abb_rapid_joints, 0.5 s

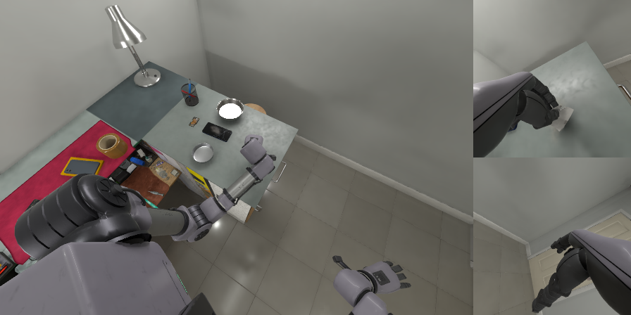R joints 0 15 100 150 50 -154, 534 -364 217, 26 -48 -84, 89 -21 40, 96, tips 15 -12 123, 26 105 124, 5 106 125, -16 106 122, -40 102 103. L joints 9 -8 96 -31 -75 39, 517 291 247, 2 1 -100, -77 -64 -2, 0, tips 16 -42 123, 21 -57 125, 5 -55 124, -12 -43 56, -28 -40 51. Torso joints 575. Base. Camera 199 48 967, 28 34 -90, 78 -63 0
T_ROB_R: MoveAbsJ [0.0,14.9,100.1,150.0,50.3,-154.1], vmax, fine, tool0;
T_ROB_R: g_MoveTo 96.0;
T_ROB_R: Set_thumb [15.0,-12.0,123.1];
T_ROB_R: Set_index [25.9,105.5,124.4];
T_ROB_R: Set_middle [5.0,106.2,125.3];
T_ROB_R: Set_ring [-16.1,106.2,121.7];
T_ROB_R: Set_little [-39.7,102.0,103.2];
T_ROB_L: MoveAbsJ [9.3,-7.7,95.7,-31.2,-74.7,38.9], vmax, fine, tool0;
T_ROB_L: g_MoveTo 0.0;
T_ROB_L: Set_thumb [15.6,-41.5,122.8];
T_ROB_L: Set_index [21.3,-56.6,124.7];
T_ROB_L: Set_middle [5.0,-55.3,124.4];
T_ROB_L: Set_ring [-11.8,-42.9,56.2];
T_ROB_L: Set_little [-27.8,-40.3,50.9];
Set_torso [574.6];
Set_base [0.0,0.0,0.0];

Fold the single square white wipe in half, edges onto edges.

T_ROB_R: Set_thumb [15.0,-11.9,123.1];
T_ROB_R: Set_index [25.9,105.4,124.4];
T_ROB_R: Set_ring [-16.1,106.2,121.8];
T_ROB_L: MoveAbsJ [8.6,-7.8,98.3,-25.4,-72.3,28.2], vmax, fine, tool0;
T_ROB_L: Set_thumb [16.0,-47.1,120.9];
T_ROB_L: Set_index [21.4,-52.4,123.5];
T_ROB_L: Set_middle [5.0,-52.5,123.2];
T_ROB_L: Set_ring [-11.6,-43.2,56.5];
T_ROB_L: Set_little [-27.8,-40.3,50.8];
Set_base [0.0,0.1,0.0];
